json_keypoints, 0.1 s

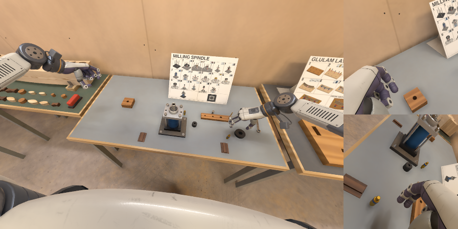R 526 -310 85, 0 1 -100, 12 99 1, 69, tips 15 4 124, 24 89 125, 6 89 125, -10 40 66, -21 39 60. L 570 453 257, -7 -39 -92, -99 17 0, 30, tips 16 -16 107, 16 -78 108, 6 -43 74, -10 -40 66, -22 -39 59. Camera 124 9 649, 61 8 -79, 13 -99 0
{"right": {"points": [526.1, -310.9, 204.6, 520.6, -354.3, 84.2, 531.0, -265.4, 85.0], "thumb": [15.2, 4.5, 124.3], "index": [24.0, 89.0, 125.3], "middle": [6.3, 88.9, 124.9], "ring": [-9.9, 40.3, 65.9], "little": [-21.1, 39.2, 59.9]}, "left": {"points": [578.3, 499.7, 367.8, 545.4, 457.7, 257.5, 594.5, 449.1, 257.4], "thumb": [16.3, -16.1, 106.8], "index": [16.1, -78.3, 108.0], "middle": [5.9, -43.4, 74.5], "ring": [-10.0, -40.3, 66.0], "little": [-21.5, -38.7, 59.2]}}

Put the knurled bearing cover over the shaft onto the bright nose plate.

{"right": {"points": [525.4, -336.3, 179.6, 524.3, -381.0, 59.6, 526.2, -291.7, 59.7], "index": [24.0, 89.2, 125.3], "middle": [6.3, 89.1, 124.9], "little": [-21.7, 39.1, 59.3]}, "left": {"points": [578.5, 499.8, 368.0, 545.8, 457.7, 257.6, 594.6, 449.2, 257.5], "thumb": [15.9, -15.4, 106.8], "index": [15.6, -77.7, 108.2], "middle": [5.8, -43.4, 74.4], "ring": [-10.1, -40.3, 66.1], "little": [-21.5, -38.7, 59.1]}}
